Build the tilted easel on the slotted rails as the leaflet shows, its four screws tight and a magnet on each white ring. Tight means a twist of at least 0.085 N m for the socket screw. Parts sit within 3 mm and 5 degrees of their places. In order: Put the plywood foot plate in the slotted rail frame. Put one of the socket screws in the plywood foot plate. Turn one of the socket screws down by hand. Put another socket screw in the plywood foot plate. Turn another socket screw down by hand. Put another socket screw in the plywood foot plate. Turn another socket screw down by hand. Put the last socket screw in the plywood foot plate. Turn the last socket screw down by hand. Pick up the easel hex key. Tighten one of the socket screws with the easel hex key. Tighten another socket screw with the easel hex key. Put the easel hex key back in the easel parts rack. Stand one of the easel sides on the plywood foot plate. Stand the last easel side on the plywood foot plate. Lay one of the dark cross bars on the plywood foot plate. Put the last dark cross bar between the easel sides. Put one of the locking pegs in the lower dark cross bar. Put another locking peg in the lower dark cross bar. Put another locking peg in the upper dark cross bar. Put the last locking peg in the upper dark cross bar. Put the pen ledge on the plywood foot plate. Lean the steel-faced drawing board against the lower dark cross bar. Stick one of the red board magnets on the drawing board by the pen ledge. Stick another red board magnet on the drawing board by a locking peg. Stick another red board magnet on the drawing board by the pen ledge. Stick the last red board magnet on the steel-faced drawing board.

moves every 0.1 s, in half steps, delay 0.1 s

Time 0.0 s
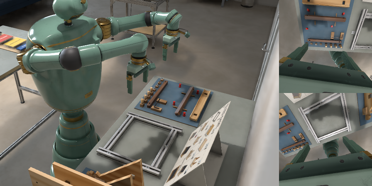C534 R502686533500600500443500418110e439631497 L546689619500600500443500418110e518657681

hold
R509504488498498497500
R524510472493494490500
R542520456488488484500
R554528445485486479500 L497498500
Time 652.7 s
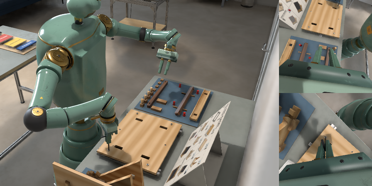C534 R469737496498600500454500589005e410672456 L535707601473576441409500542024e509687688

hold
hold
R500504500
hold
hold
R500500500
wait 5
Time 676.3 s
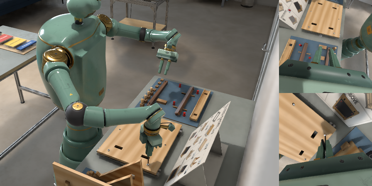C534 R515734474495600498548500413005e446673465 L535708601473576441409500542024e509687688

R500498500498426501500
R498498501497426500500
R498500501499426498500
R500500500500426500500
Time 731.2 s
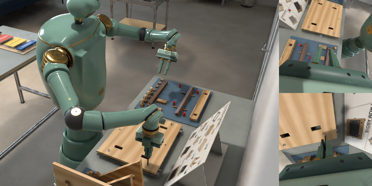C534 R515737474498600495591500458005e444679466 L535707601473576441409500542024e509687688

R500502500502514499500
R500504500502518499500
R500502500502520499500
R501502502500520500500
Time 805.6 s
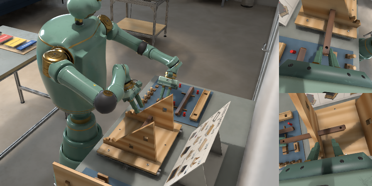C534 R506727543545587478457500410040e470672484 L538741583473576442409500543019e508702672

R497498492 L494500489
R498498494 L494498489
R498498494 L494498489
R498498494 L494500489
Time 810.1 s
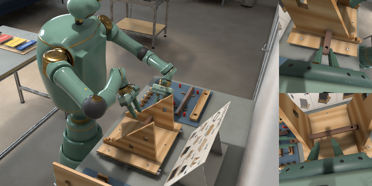C534 R503726532545587478457500410040e460671474 L528741563473576441409500542019e510705659

L496498491
L494498489
L494498492
L494498492
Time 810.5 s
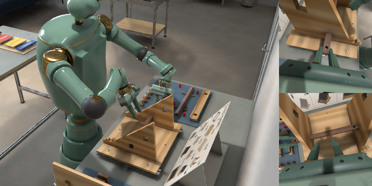C534 R503726532545587478457500410040e460671474 L527741561473576441409500542019e510706657

L494498492
L494500489
L494500489
L494498492
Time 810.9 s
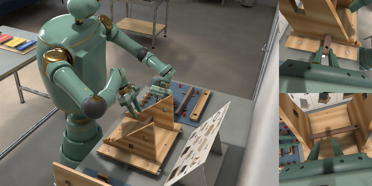C534 R503726532545587478457500410040e460671474 L526741559473576441409500542019e510706656

L494498492
L494498492
L494500492
L496498491
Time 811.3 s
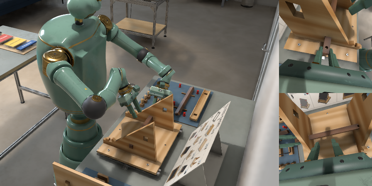C534 R503726532545587478457500410040e460671474 L525741557473576441409500542019e510706654

L496498491
L496498491
L494498489
L494498489
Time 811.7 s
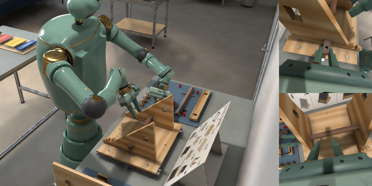C534 R503726532545587478457500410040e460671474 L524741555473576441409500542019e510706653

L496498491
L495498494
L494498492
L494498492
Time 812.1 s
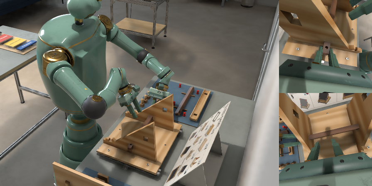C534 R503726532545587478457500410040e460671474 L523741553473576441409500542019e510706651

L495498494
hold
L497498500
hold
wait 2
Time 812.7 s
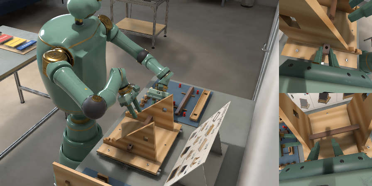C534 R503726532545587478457500410040e460671474 L523741552473576441409500542019e510707650

hold
hold
L498498497
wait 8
L497500500500500500515
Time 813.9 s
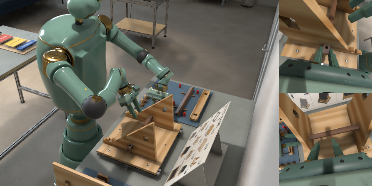C534 R503726532545587478457500410040e460671474 L523741551473576441409500542019e510707650

L497500500500500500511
hold
hold
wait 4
L503490508
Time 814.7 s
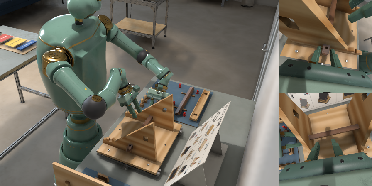C534 R503726532545587478457500410040e460671474 L522741551473576441409500542030e510707650

L506480515
L508476517
L506478515
L504486509
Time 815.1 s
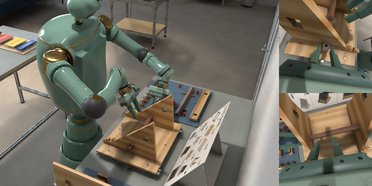C534 R503726532545587478457500410040e460671474 L524737554473576441409500542030e511705652

hold
hold
hold
R500496500 L503486510
R500492500 L509474523499500498504
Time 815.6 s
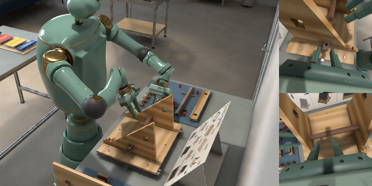C534 R503726532545587478457500410040e460671474 L524736555473576441409500542030e512704653

R500488500 L524472539499500496500
R500486500 L538480554500500493500
R503486500 L547494567499500488500
R502486499 L559504576498500484500
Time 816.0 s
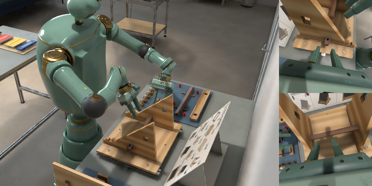C534 R503724532545587478457500410040e460670474 L529732562475577441409503542034e513701659

R502484499 L562508581497500482500
R500486500 L560508580497500482503
R500486500 L558508582497498482500
R502486499 L558506579498498484500
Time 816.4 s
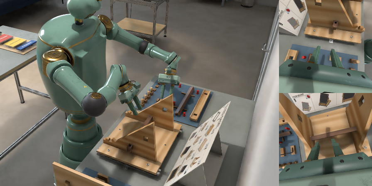C534 R504721532545587478457500410040e460667474 L542733579485578439410515542034e511700672

R502484499 L558506579498500484494
R502486499 L558508579497500482500
R503486500 L557512580497498482500
R503486500 L554516582498498484500
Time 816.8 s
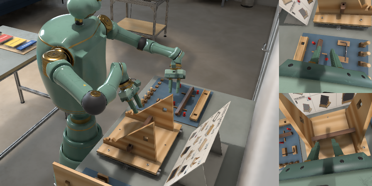C534 R504718532545587478457500410040e461665474 L555735596495578437413527541031e507698681

R500484500 L552520583498498484500
R500484500 L552522583498498484500
R500486500 L551522582498498484500
R501486502 L548522581499496486500
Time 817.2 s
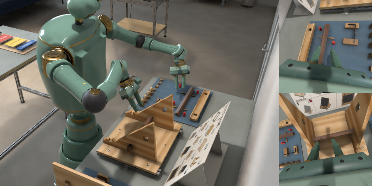C534 R504715532545587478457500410040e461663474 L567739613504576436416538539031e503698687

R503486500 L548524584499496486500
R503486500500498500500 L546524585499498486500
R500486500 L548524584498498484500
R500486500 L548524581498496484500
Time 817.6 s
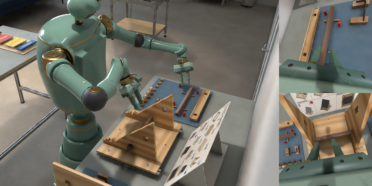C534 R505712532545587479457500410040e461661474 L577744631513575435420547537031e501698690

R500490500 L538520561499498488500
R500494500 L528512541500498493500
L514504519
L505500506
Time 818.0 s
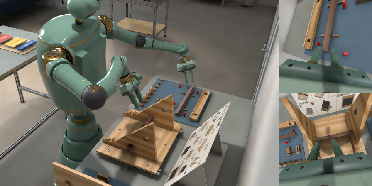C534 R505710532545587479458500409040e461659474 L586748645520572434424554536031e503698687

L500500500502500499500
R500498500
hold
hold
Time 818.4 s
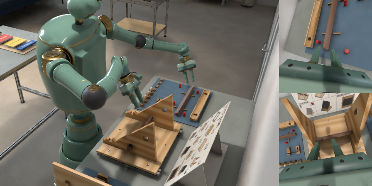C534 R505710532545587479458500409040e461659474 L586748645521572434424555536031e503698687

hold
L499500498500500500503
L502504496
L502508493500500500495
L502508493
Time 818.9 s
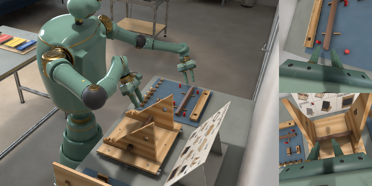C534 R505710532545587479458500409040e461659474 L587749645521572434424555536034e503698687

L504506495
L504506495
L501508494
L500508493
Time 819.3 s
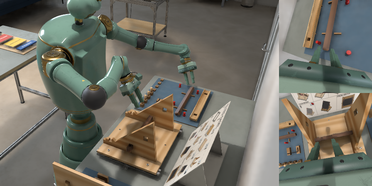C534 R505710532545587479458500409040e461659474 L587750644521572434424555536030e504699685

L500508493501498502500
L502508493
L502508493
L501508494
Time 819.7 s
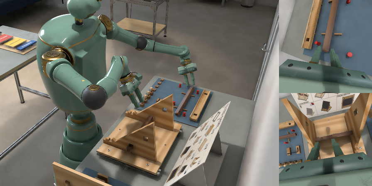C534 R505710532545587479458500409040e461659474 L588752642521573435424554535030e505699683

L501508494
L501506494
L502506493
L502506493
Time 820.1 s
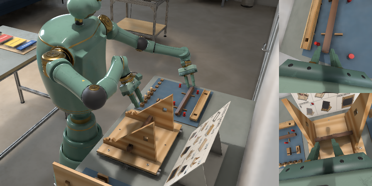C534 R505710532545587479458500409040e461659474 L588754641521573435424554535030e505700681

L501504494
L501504494
L500504497
hold
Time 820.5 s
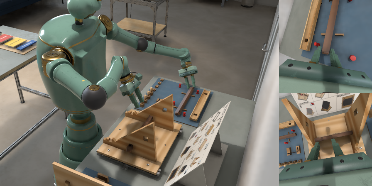C534 R505710532545587479458500409040e461659474 L589756640521573435424554535030e506700680

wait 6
L499500498
hold
L500502497
hold
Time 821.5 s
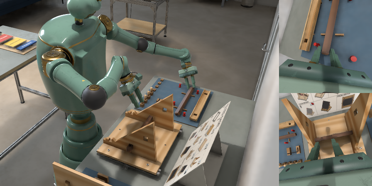C534 R505710532545587479458500409040e461659474 L589756639521573435424554535030e506700680

L500500500
hold
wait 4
L500498500500500500470
hold
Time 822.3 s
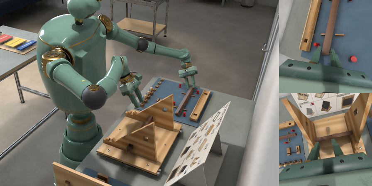C534 R505710532545587479458500409040e461659474 L589756639521573435423554535030e506700679

hold
hold
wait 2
L498498501
L496494501
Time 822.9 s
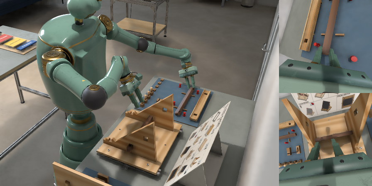C534 R505710532545587479458500409040e461659474 L589756639521573435423554536024e506700679

L496490501
L494486502
L494486502
L494486502
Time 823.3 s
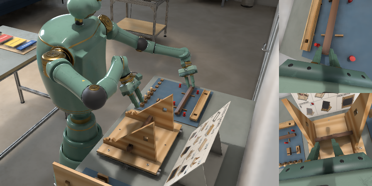C534 R505710532545587479458500409040e461659474 L588754640521573435424554536024e505700681

L494486502
L496488501
L498488501
L498486501
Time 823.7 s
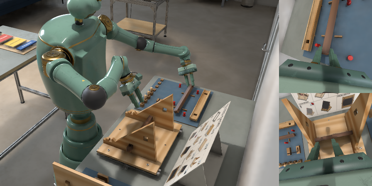C534 R505710532545587479458500409040e461659474 L587752640521573435424554536024e504700683

L498486501
L497488502
L498488501
L497486500
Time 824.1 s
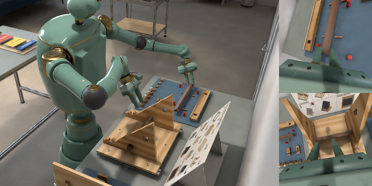C534 R505710532545587479458500409040e461659474 L587750641521573435424554536024e504699685

L497486500
L497488500
L497488500
L497486500
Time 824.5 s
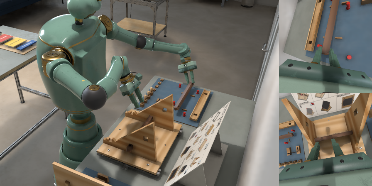C534 R505710532545587479458500409040e461659474 L587747640521573435424554536024e504698686

L497486500
L497488500
L497492500
hold
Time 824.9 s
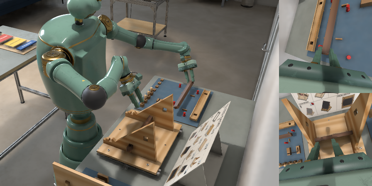C534 R505710532545587479458500409040e461659474 L586745640521573435424554536024e503698687

hold
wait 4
L498492497495500494500
L494486492493500488500
L490482490492500483500
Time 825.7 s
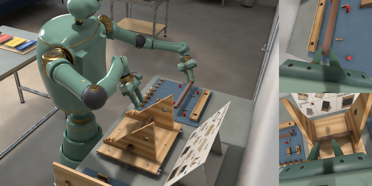C534 R505710532545587479458500409040e461659474 L586744640523571434425556535024e503698688

L489478486490502480500
L488476484486502478500
L488476484486500478500
L488476484489500478500
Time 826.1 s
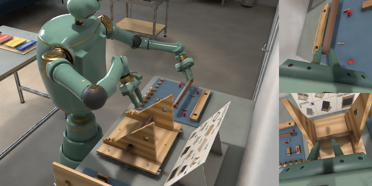C534 R505710532545587479458500409040e461659474 L584740637533562429435569531024e496701692

L487474482489500478500
L487474482488500477500
L487476482488500477500
L488476484489502478500
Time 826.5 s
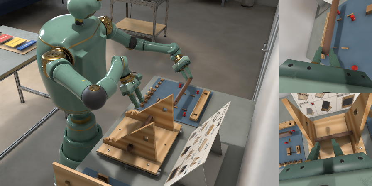C534 R505710532545587479458500409040e461659474 L582735633543550425447581525024e490704696

L488476484489502478500
L488476484488500477500
L485476484488500477500
L484478475487500480500
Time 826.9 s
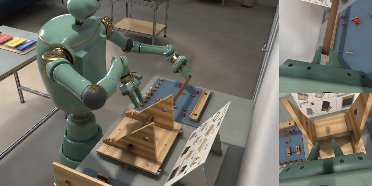C534 R505710532545587479458500409040e461659474 L579730630549537421462591518024e483709695

L481482464487500480500
L479484455489500478500
L480484453488500477500
L479484451488500477500e477534465
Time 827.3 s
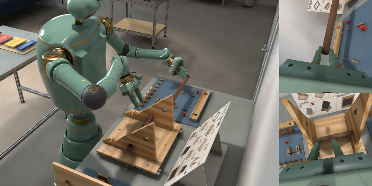C534 R505710532545587479458500409040e461659474 L576726624554524419475596512024e477716691

L478482454489500478500
L477482452489500478500
L478482457489500478500
L481486464490500483500
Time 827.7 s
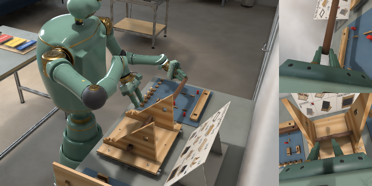C534 R505710532545587479458500409040e461659474 L571722612557507418493600503024e472723683

L488492477493500488500
L494496489
L498498497
hold
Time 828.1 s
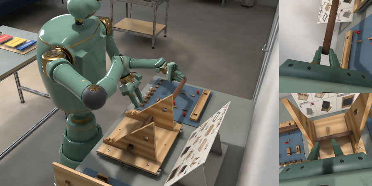C534 R505710532545587479458500409040e461659474 L569721608557499418501600500024e469728677

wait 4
L498498497
L495500494498500501500
L496502491
L494500489
